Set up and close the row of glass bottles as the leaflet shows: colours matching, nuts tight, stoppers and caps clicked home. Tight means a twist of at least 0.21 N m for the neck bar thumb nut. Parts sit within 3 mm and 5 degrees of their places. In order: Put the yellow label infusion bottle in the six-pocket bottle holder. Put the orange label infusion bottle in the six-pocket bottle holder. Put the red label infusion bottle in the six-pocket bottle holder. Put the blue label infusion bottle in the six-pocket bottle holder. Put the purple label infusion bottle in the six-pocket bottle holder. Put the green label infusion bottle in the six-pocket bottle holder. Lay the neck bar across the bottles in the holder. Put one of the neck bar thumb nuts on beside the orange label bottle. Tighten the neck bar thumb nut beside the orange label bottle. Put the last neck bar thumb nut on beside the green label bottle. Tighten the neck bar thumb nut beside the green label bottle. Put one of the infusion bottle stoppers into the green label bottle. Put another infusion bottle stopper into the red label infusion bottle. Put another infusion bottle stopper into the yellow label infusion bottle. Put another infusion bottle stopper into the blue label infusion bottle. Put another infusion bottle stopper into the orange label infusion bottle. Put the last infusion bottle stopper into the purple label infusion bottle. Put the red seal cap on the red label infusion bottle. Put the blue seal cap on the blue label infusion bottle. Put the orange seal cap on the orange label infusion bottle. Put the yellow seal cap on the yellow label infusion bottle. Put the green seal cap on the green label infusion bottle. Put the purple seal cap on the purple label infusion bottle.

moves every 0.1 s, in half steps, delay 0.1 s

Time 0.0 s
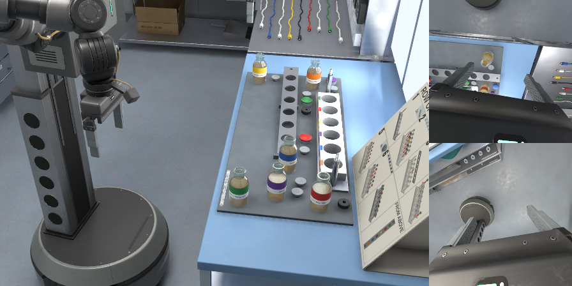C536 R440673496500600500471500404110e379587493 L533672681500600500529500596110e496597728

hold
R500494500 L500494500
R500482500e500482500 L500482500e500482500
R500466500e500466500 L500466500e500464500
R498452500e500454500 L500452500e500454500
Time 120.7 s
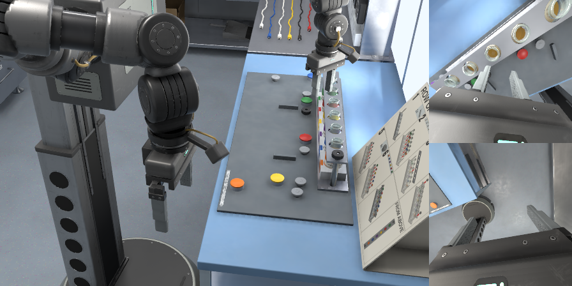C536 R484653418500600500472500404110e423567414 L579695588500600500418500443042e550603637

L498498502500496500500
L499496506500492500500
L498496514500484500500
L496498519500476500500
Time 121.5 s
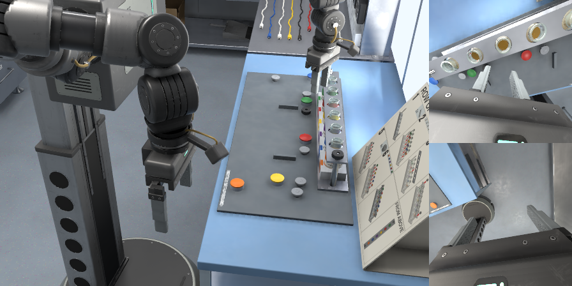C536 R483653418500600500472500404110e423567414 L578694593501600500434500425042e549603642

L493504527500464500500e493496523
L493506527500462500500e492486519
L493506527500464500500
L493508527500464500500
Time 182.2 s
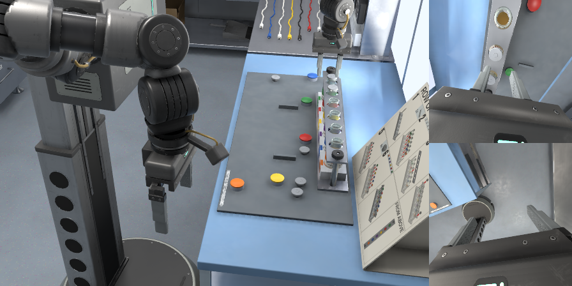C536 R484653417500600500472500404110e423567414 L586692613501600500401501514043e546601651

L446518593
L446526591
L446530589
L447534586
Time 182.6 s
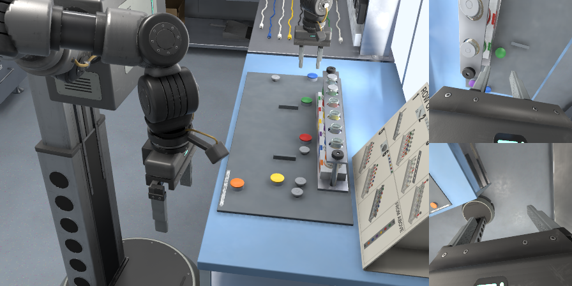C536 R484653418500600500472500404110e423567414 L576695630501600500401501514043e536603671

L449536586
L449540586
L449544586
L451550582
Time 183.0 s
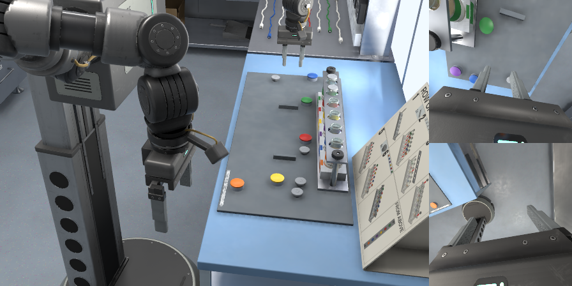C536 R483653418500600500472500404110e423567414 L564704651501600500401501514043e524608687

L454552576
L463552563
L476548541e474530521
L488536521e489526509
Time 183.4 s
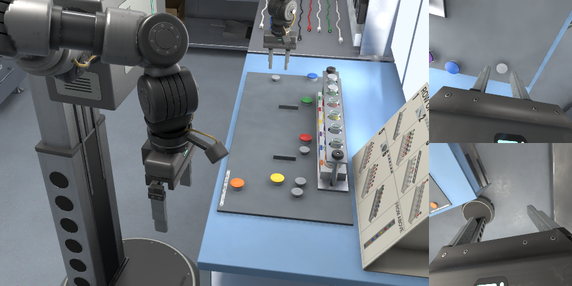C536 R483652418500600500472500404110e423567414 L555715666500600500401500514043e513615697

L497524506e500516502
L500512500
L500506498
hold
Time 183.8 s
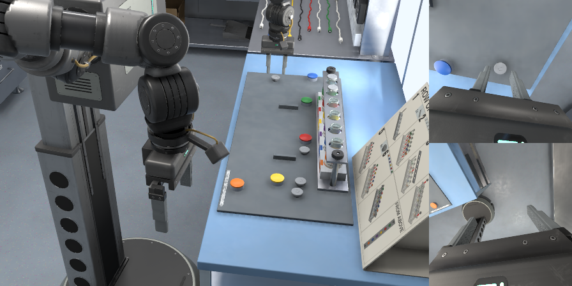C536 R484653418500600500472500404110e423567415 L554720667500600500401500514043e512619698

L500500500
hold
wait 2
L500508500
L500516500
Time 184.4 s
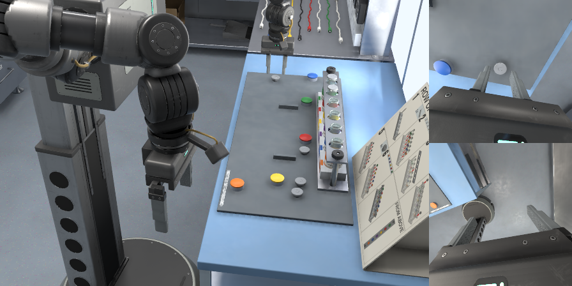C536 R484653418500600500472500404110e423567415 L554720667500600500401500514043e512619698

L500520500
L502520500
hold
hold
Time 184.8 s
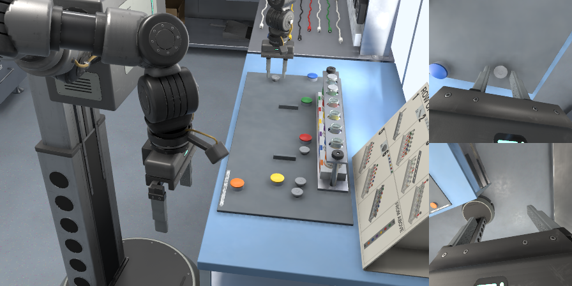C536 R484653418500600500472500404110e423567415 L554724667500600500401500514043e513620697

hold
L498500500
hold
L500500500500500500477
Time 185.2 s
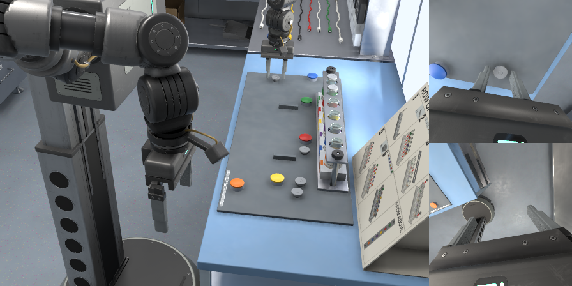C536 R483653418500600500472500404110e423567415 L554724667500600500401500514043e513620697

hold
hold
hold
hold
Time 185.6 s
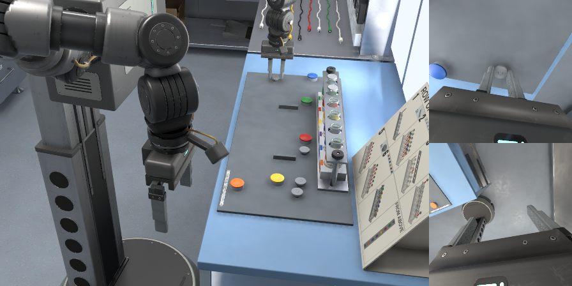C536 R484653418500600500472500404110e423567415 L554724667500600500401500514029e513620697

hold
L500494500
L500482500
L505462489
L513444468
L522436445
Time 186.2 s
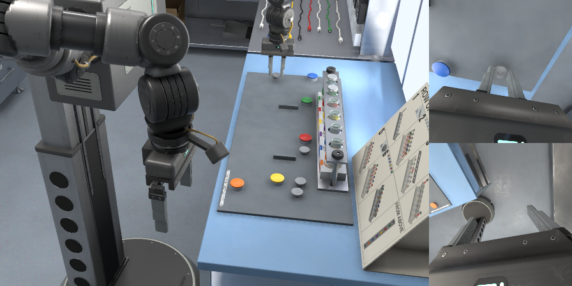C536 R484653418500600500472500404110e423567415 L555720667501600500401501514029e512619697

L530438424
L536444411
L538452409
L540454405e565468432
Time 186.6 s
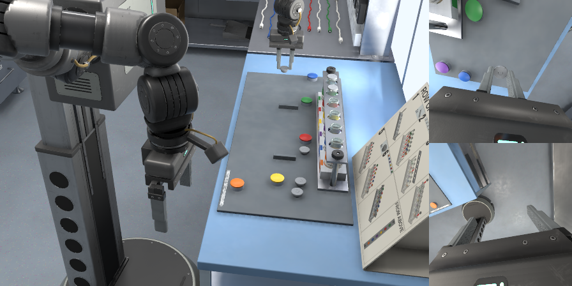C536 R483653418500600500472500404110e423567415 L560707652501600500401501514029e520614691

L541456403
L539460403e559464421
L539464403e553460420
L541466403e550464412
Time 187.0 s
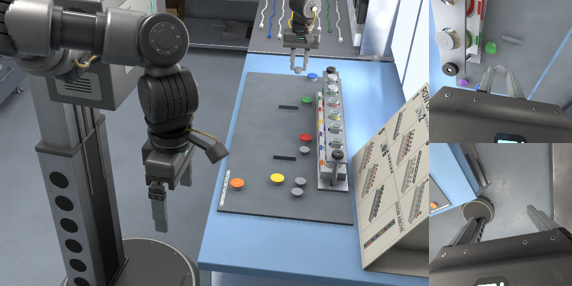C536 R483653418500600500472500404110e423567415 L569698632500600500401500514029e534607676

L543470401
L541472401
L541474399
L541480401
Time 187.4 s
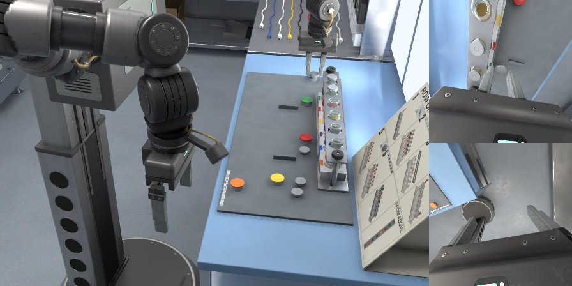C536 R483653418500600500472500404110e423567415 L578691610500600500401500514029e544601656

L541488403e526480392
L537498415e519484401
L525512439
L512522466
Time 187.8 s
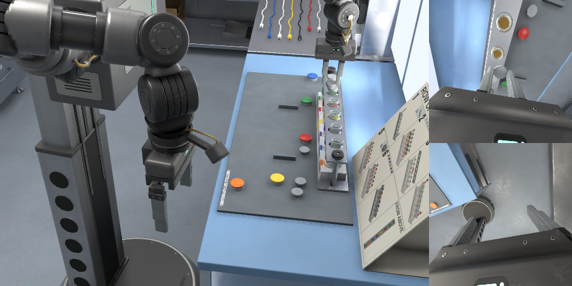C536 R484652418500600500472500404110e423567415 L585688592500600500401500514029e550598634

L505518489
L502512502
L500506504
hold
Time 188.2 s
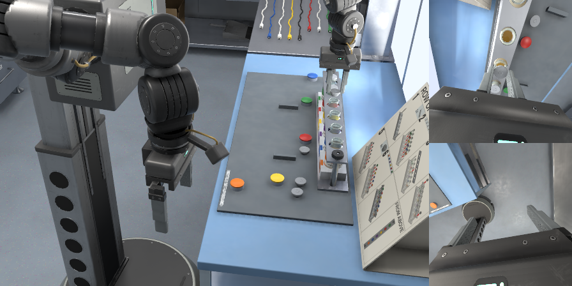C536 R484653418500600500472500404110e423567415 L588692586500600500401500514029e551601629

hold
hold
L500502500
hold
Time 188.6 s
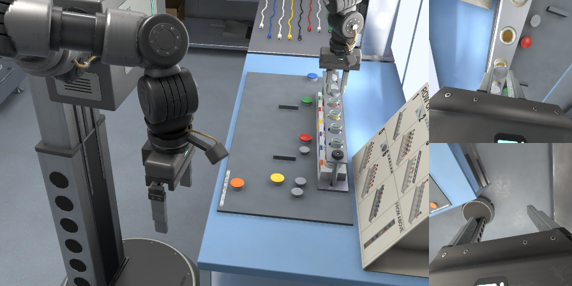C536 R483653417500600500472500404110e423567414 L588693586500600500401500514029e551601630

L500506502
L500512502
L498518500
L500516500
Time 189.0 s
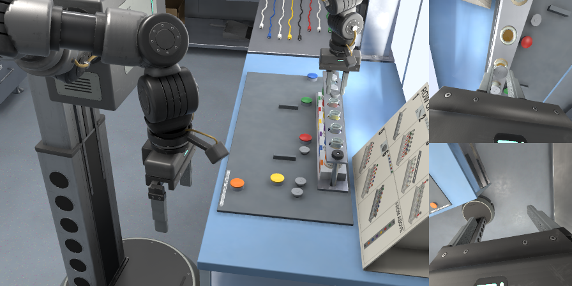C536 R483653418500600500472500404110e423567414 L588694586500600500401500514029e551602630

L500512500
L500508502
L498510500
L500510500
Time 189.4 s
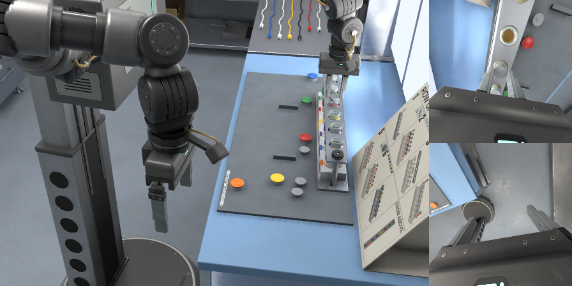C536 R484653418500600500472500404110e423567414 L588697586500600500401500514029e551604629

L500512500
L500514500
L498514500
hold
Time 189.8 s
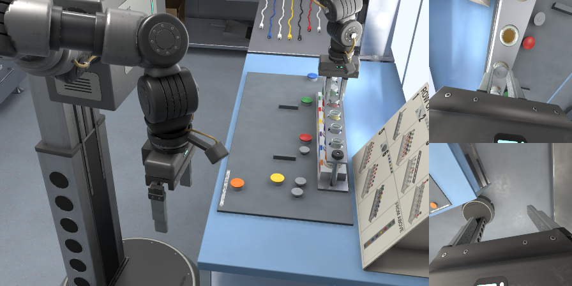C536 R483653418500600500472500404110e423567414 L588699586500600500401500514029e551605629

L500510500
L500504502
L500498502
L500496500
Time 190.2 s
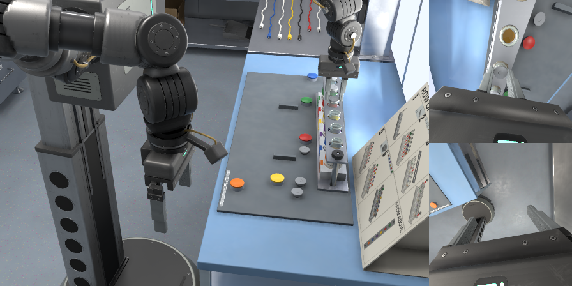C536 R483653418500600500472500404110e423567414 L588699586500600500401500514029e551605629

L500494500
hold
hold
hold
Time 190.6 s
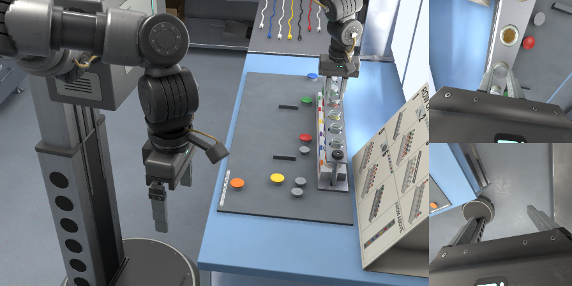C536 R484653418500600500472500404110e423567415 L588698586500600500401500514029e551605629

hold
L500502500
L498506500
hold
hold
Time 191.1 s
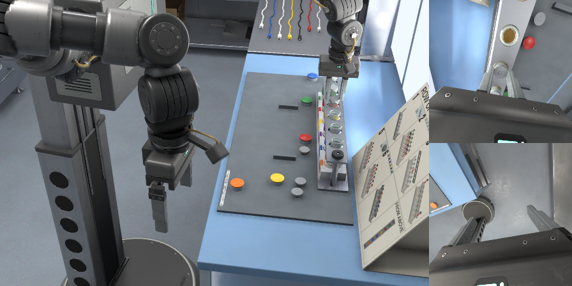C536 R484653418500600500472500404110e423567415 L588699586500600500401500514029e551605629

hold
L500502500500500502515
L500502500500500502513
hold
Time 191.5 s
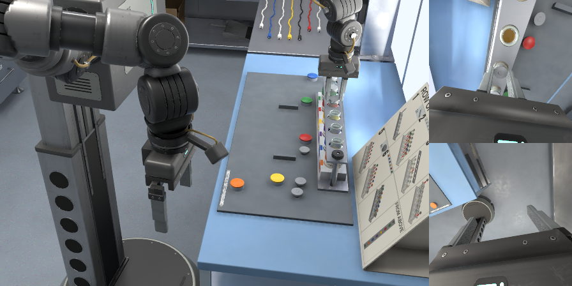C536 R483653418500600500472500404110e423567414 L588699586500600500401500514033e551605629

hold
L500498500
L500488500
L498476498500498498500
L491468491500488498500
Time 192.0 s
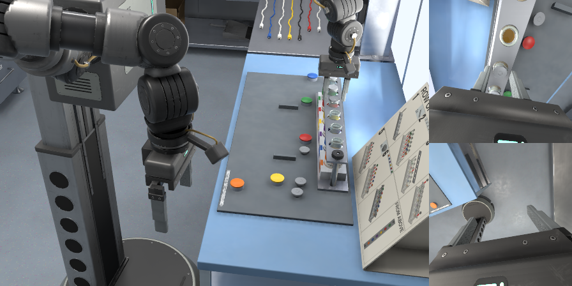C536 R483653418500600500472500404110e423567414 L588698586500600500401500514042e551605629

L482466480500476500500
L477474470500468502500
L474484467500464502500
L472492465500462500500e500496486
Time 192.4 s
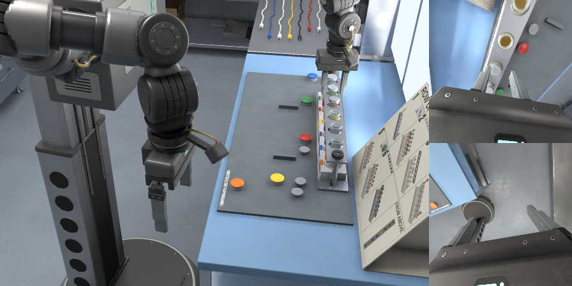C536 R483653418500600500472500404110e423567415 L585692582500600500400500499042e551601629

L472496465500462500500e500488478
L472500465500462500500e500490478
L472502465500460500500
L472504465500462500500
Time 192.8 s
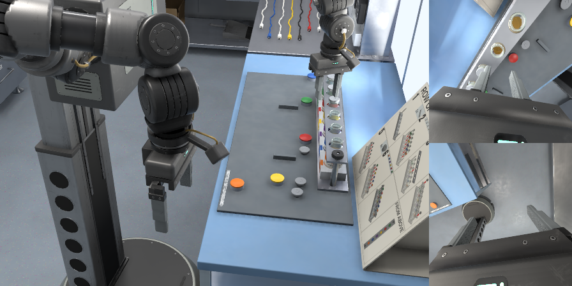C536 R484653418500600500472500404110e423567415 L580691576500600500403500474042e551600625

L472508467500462500500
L472512465498462500500e501504476
L474514465498462500500e499496474
L472518465500460500500
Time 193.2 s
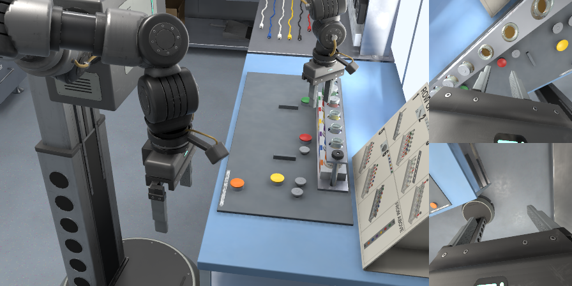C536 R484653418500600500472500404110e423567415 L573692567500600500417500445042e551602620

L472524465500462500500
L472536467500462500500
L474554469500464500500
L483576478500474500500
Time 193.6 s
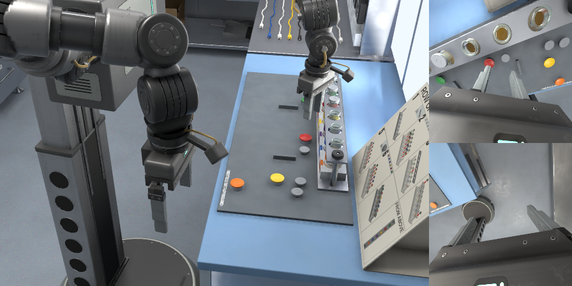C536 R483653418500600500472500404110e423567415 L567698560500600500436500424042e552605614

L493588489498488500500
L498576498
L498556500
L498534502
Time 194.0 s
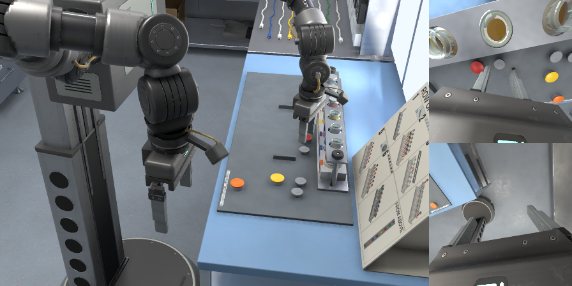C536 R484653417500600500472500404110e423567415 L565714557500600500446500416042e552618610

L498518500
L500510500
hold
hold
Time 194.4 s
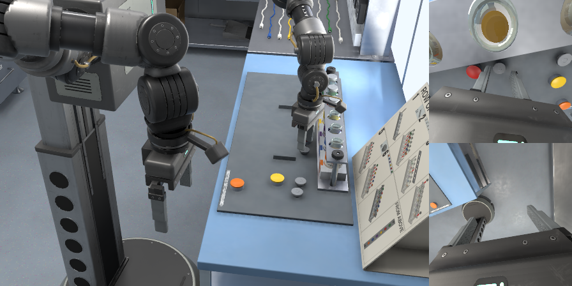C536 R483653418500600500472500404110e423567415 L565720557500600500445500416042e552622609

hold
L500508502
L502516502
L502522502
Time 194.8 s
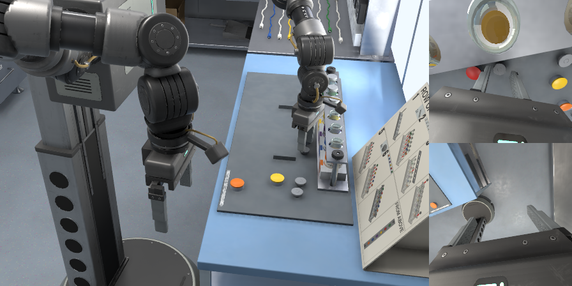C536 R483653418500600500472500404110e423567415 L565721557500600500445500416042e552622609

L502520502
L500512502
hold
hold
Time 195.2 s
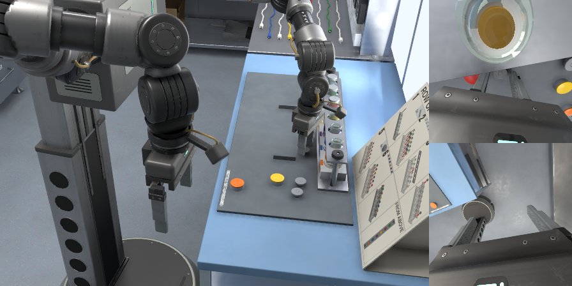C536 R484653418500600500472500404110e423567415 L565724557500600500445500416042e552625609

L500500500
L500500500500500500478
hold
hold
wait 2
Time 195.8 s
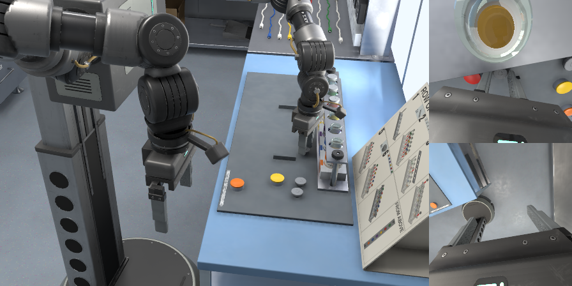C536 R484653418500600500472500404110e423567415 L565724557500600500445500416030e552625609

hold
L500498500
L500488500
L500470500
L500444500
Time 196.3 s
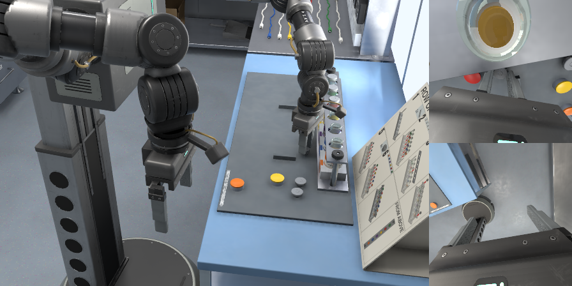C536 R484653418500600500472500404110e423567415 L565723557500600500445500416029e552624609

L500420500
L502402500502504500500e498424504
L504404500502512500500e496426502
L511422495500524502500
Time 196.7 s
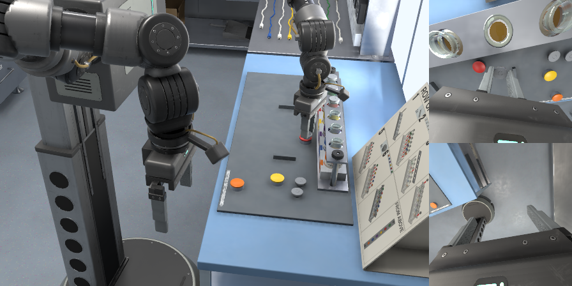C536 R484653418500600500472500404110e423567415 L565708557501600500444500417028e552613611

L519446494500534502500
L523466493500538500500
L523472493500538500500
L521474494500540500500
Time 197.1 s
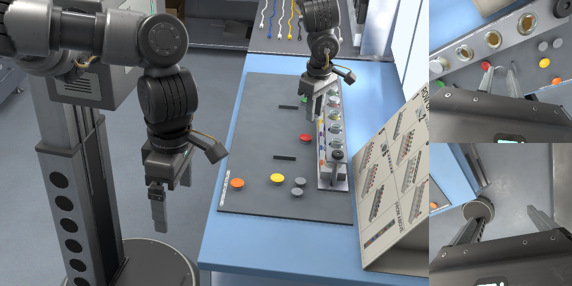C536 R483653418500600500472500404110e423567415 L569695556500600500428500431028e551603610

L519478494500538500500
L521480492500538498500
L521484494500540498500
L521486494500540500500
